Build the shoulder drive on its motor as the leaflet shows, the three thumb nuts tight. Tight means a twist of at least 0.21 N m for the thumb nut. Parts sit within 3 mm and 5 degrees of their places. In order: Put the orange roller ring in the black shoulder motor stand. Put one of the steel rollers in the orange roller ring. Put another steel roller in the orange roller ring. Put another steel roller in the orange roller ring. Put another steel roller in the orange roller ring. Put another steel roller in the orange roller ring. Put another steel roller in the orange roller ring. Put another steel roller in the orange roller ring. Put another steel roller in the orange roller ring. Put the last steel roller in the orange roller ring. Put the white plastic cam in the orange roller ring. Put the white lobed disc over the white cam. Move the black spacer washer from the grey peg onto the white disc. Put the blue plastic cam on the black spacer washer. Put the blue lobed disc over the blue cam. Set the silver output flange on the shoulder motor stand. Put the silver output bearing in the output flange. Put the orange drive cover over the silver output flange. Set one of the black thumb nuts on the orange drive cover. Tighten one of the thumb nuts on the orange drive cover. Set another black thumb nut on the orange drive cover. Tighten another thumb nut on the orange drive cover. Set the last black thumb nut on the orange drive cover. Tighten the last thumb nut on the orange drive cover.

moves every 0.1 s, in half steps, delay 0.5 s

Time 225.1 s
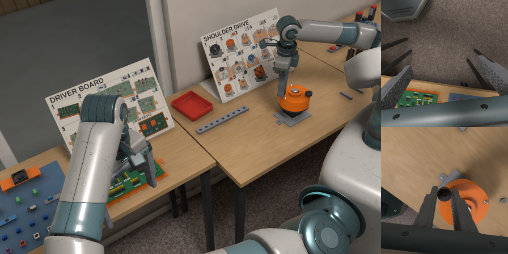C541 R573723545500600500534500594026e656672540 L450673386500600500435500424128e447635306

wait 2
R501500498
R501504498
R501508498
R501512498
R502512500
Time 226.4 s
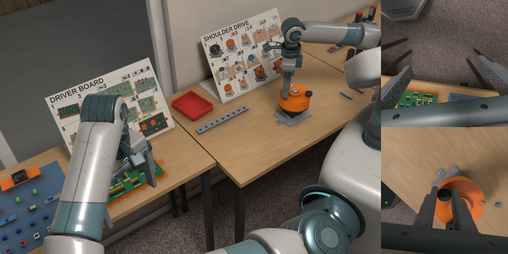C541 R575726546500600500528500596026e659672539 L450673386500600500435500424128e447635306

R502500500500528500500
R502500500500558500500
R502500500500596500500e494500501
R501500498500622500500
R501500498500640500500
R501500498500648500500
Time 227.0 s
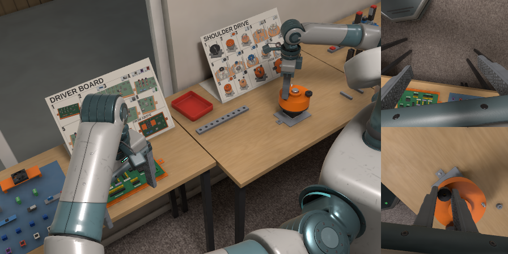C541 R575728546500600500528500596026e659672539 L450673386500600500435500424128e447635306

R501500498500650500500
R501500498500652502500e496498501
R500500498500652502500
R500500498500652502500
R500500498500652502500
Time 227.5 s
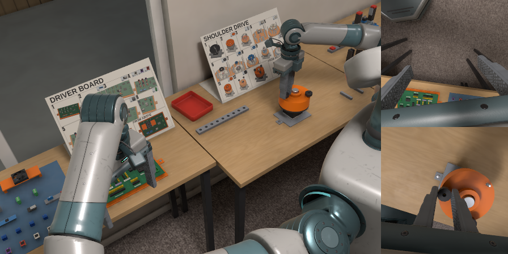C541 R575728546500600500584500555026e658673539 L450673386500600500435500424128e447635306

R500500498500652502500
R500502498500652502500
R498502499500652502500e496500501
R498502499500652502500
R498500499500652502500
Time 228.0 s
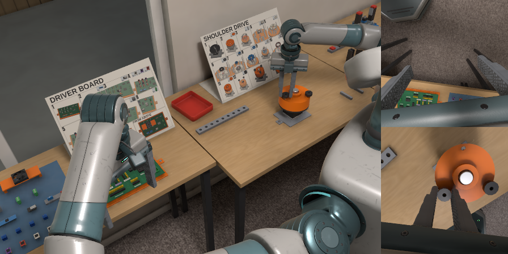C541 R575728546500600500590500457026e658673539 L450673386500600500435500424128e447635306

R498500499502652501500
R498500499502652501500
R498500500502652501500
R498500500502652501500e496500501
R498500500502654501500
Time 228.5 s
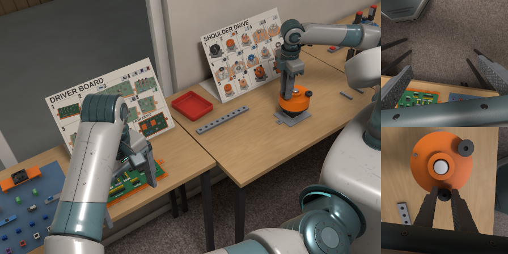C541 R575728546501600500510500400026e658673539 L450673386500600500435500424128e447635306

R498500500502654501500
R498500500502652501500
R498500500502652501500
R498500500502652501500
R500500500502652501500e500496502
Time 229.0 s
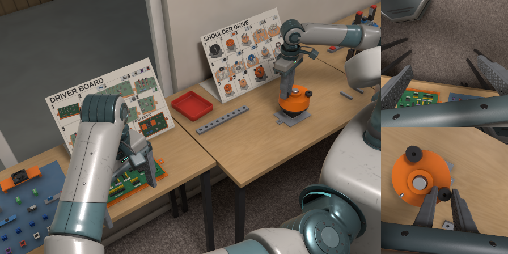C541 R575728546501600499420500440026e658673539 L450673386500600500435500424128e447635306

R500500502502652501500
R500500500502638501500
R500500500500618502510
R500500500500580502507
hold
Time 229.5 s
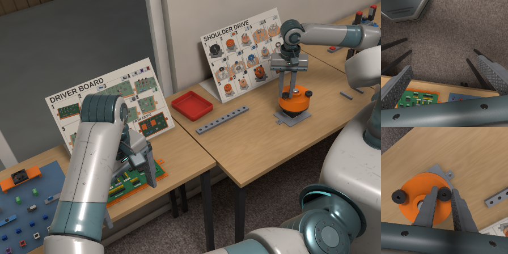C541 R575728546500600500408501538026e658673539 L450673386500600500435500424128e447635306

R502498500502498501500
R501498498502456500500
R501498498502414500500
R501498498500382500500
R500498500500362500500
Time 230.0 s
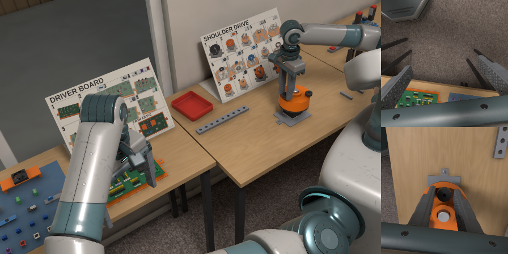C541 R575728546500600500464500593033e658673539 L450673386500600500435500424128e447636307

R502498500500354498500
R502498500500350498500e494498501
R501498498500348498500
R501498498500348500500
R501500498500348500500
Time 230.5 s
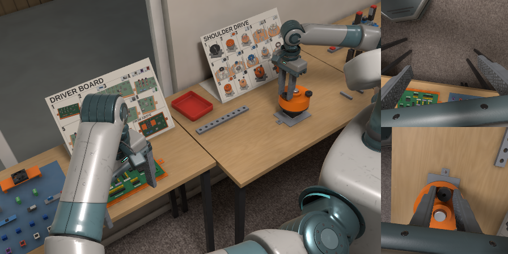C541 R575728546500600500429500571033e659673539 L450673386500600500435500424128e447636307

R502498500502348500500
R500498500502348500500
R500498500501348498500
R500498498500348498500e497494503
R501498498500348498500
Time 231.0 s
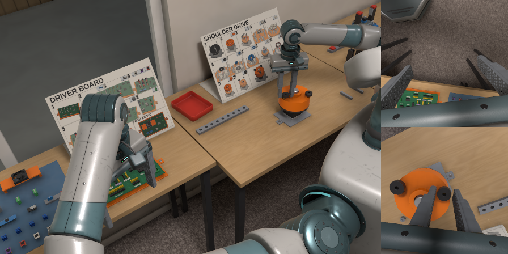C541 R575728546500600500403500477033e659673539 L450673386500600500435500424128e447635306

R501498498500346500500
R501498498500346500500
R501498498500348500500
R502498500502348500500
R502498500502348500500
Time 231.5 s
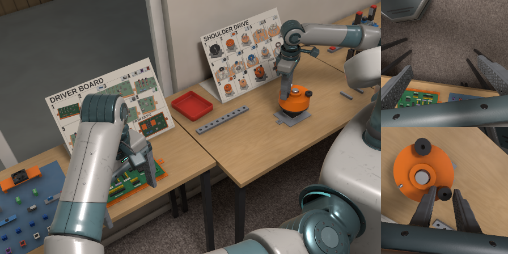C541 R575728546500600500469500405033e658673539 L450673386500600500435500424128e447635306

R502498500502348500500
R501498498500348498500
R501498498500348498500
R500500498500348498500e499496502
R500500498500348500500
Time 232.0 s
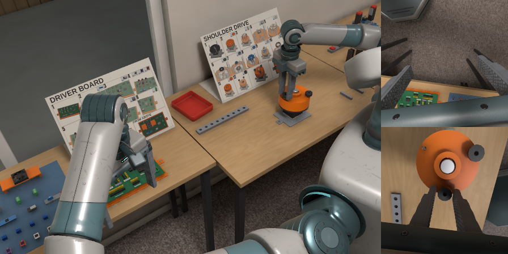C541 R575728546500600500566500425033e659673539 L450673386500600500435500424128e447635306

R501498498500348500500
R501496498500348500500
R502498500500358500500
R502498500500378500487
R502498500500412500500
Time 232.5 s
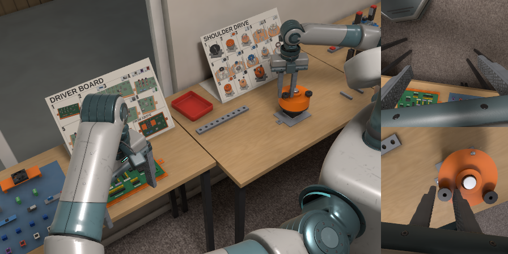C541 R575728546500600500598500518033e658672539 L450673386500600500435500424128e447636306

R501498498500448500500
hold
R501498498500492500492
hold
hold
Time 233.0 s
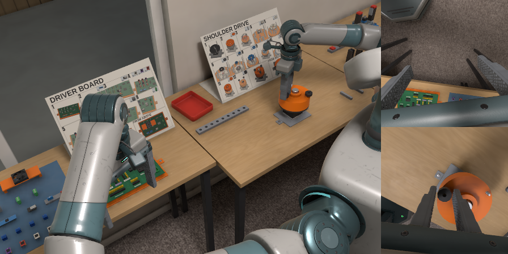C541 R575728546500600500543500591027e659672539 L450673386500600500435500424128e447636306

R502498500500504500500
R502498500500526500500
R502498500500556500500
R501498498500594500500
R501498498500622500500
R501498498500640502500e496498501
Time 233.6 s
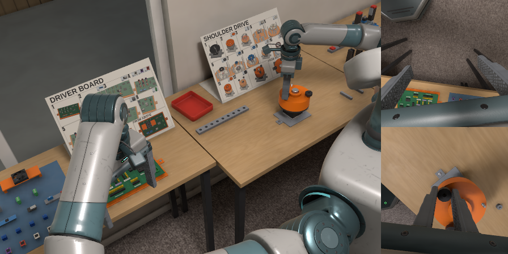C541 R575728546500600500528500596027e659672539 L450673386500600500435500424128e447636306

R501498498500648502500
R501498498500652502500
R500498498500652502500
R500498498500652502500
R500498498500652502500
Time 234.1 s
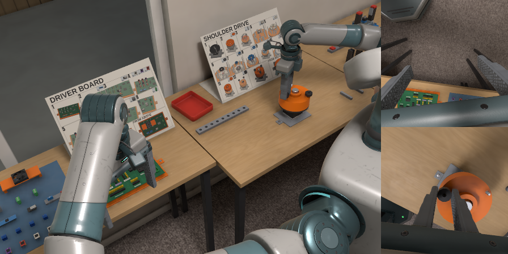C541 R575728546500600500571500571027e658673539 L450673386500600500435500424128e447636306

R500498498500652502500e496500501
R500498498500652502500
R500498498500652502500
R500498498501652504500
R498498499501652504500
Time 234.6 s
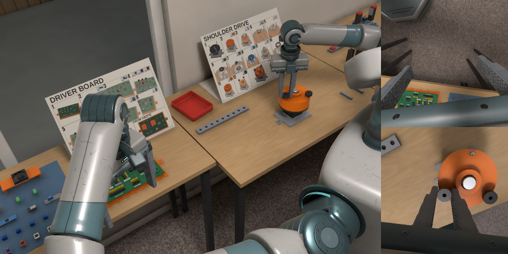C541 R575728546501600500597500477027e658673539 L450673386500600500435500424128e447636306

R498498499501652504500
R498498499500652502500e500496502
R498498499502652501500
R498498500502654501500
R498498500502654501500
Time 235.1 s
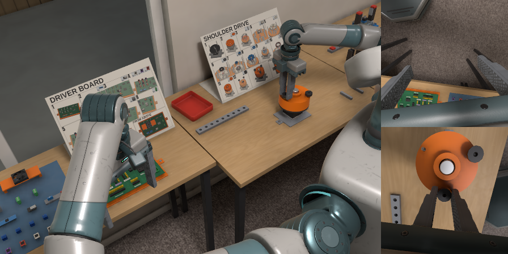C541 R575728546501600500530500405027e658673539 L450673386500600500435500424128e447635306

R498498500500652502500
R498498500500652502500
R498498500502652501500
R498498500502652501500
R500498500502652501500
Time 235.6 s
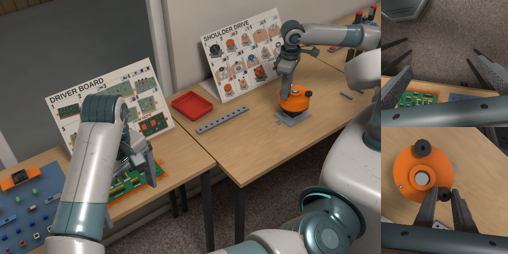C541 R575728546501600500434500425027e658673539 L450673386500600500435500424128e447636307

R500498500502652501500e500496500
R500498500502652501500
R500498500500638502500
R500498500500618502510
R500498500500582502506
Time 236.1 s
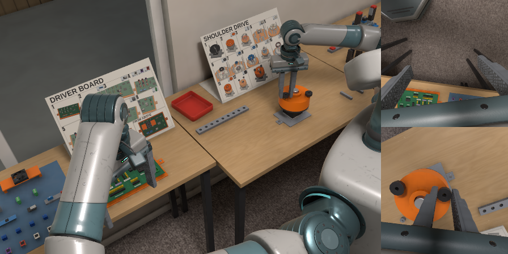C541 R575728546501600500402501518027e658674539 L450673386500600500435500424128e447636307

R502498500502544501500
R502498500502498500500
R501498498502456500500
R501498498500414500500
R501498498500382500500
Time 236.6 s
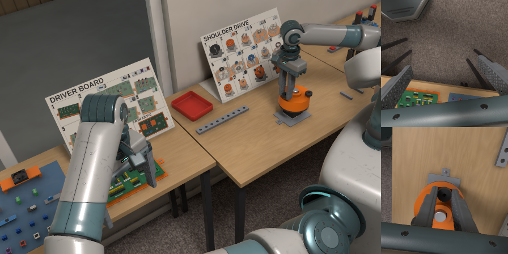C541 R575728546500600500456501590037e658673539 L450673386500600500435500424128e447635306

R502498500500362500500
R502498500500352498500
R502498500500350498500e497494503
R500498498500348498500
R500498498500348500500
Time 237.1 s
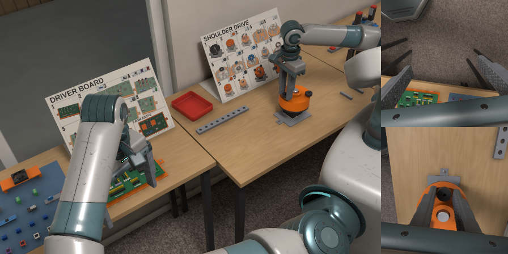C541 R575728546500600500443500582033e658673539 L450673386500600500435500424128e447635306

R500498498500348500500
R501498498500348500500
R501498498501348498500
R502498500501348498500
R502498500501348498500
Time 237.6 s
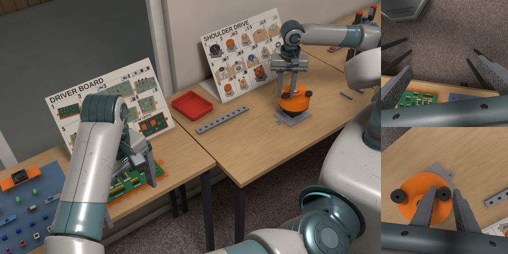C541 R575728546500600500400500497033e658673539 L450673386500600500435500424128e447636306

R502498500500348500500
R501498498500348500500e500496500
R501498498500348500500
R501498498500348498500
R501498498500348498500
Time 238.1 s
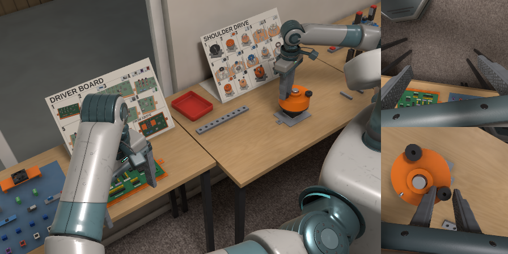C541 R575728546500600500451500413033e658673539 L450673386500600500435500424128e447636307

R502498500500346498500
R500498500500346500500
R500498500500348500500
R501498498500348500500e498498500
R501498498500348500500
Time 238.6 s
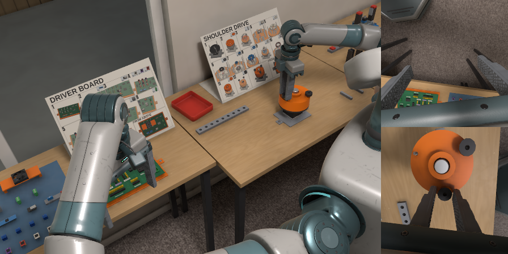C541 R575728546500600500549500413033e658673539 L450673386500600500435500424128e447636306

R501498498500348500500
R501498498500348500500
R501498498500348500500
R501498498500358500500
R500498500500378500487
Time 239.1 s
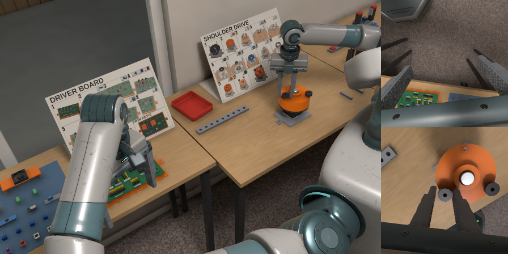C541 R575728546500600500600500498033e658673539 L450673386500600500435500424128e447635306

R500498500500412500500e500492502
R500498498500448500500
hold
R500498500500492500492
hold
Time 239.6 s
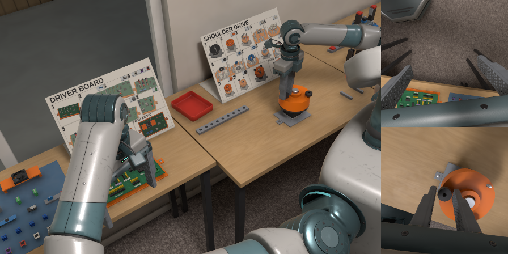C541 R575728546500600500555500584033e658673539 L450673386500600500435500424128e447635306

hold
hold
R500498500500528502500
R500498500500558502500
R500498500500598502500
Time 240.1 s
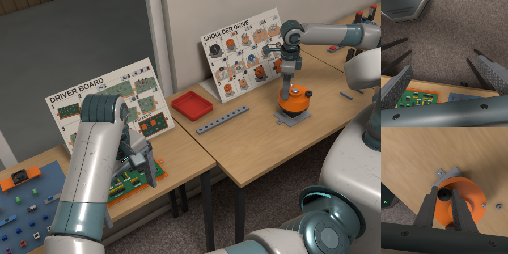C541 R575728546500600500527500596027e658672539 L450673386500600500435500424128e447636306

R500498498500624502500
R500498498500642502500
R500498498500650502500
R500498498500654502500
R500498498500656502500
R500498498500656502500
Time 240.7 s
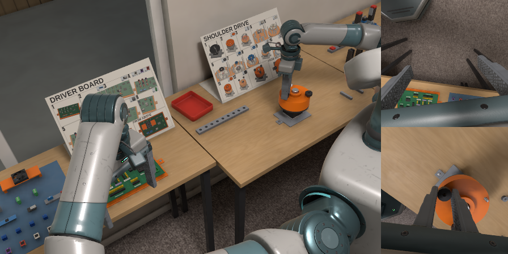C541 R575728546500600500555500583027e658672539 L450673386500600500435500424128e447636306

R500498498500654502500
R500498498500654502500e498498500
R500498498500654502500
R500498498502654501500
R500498498502652501500
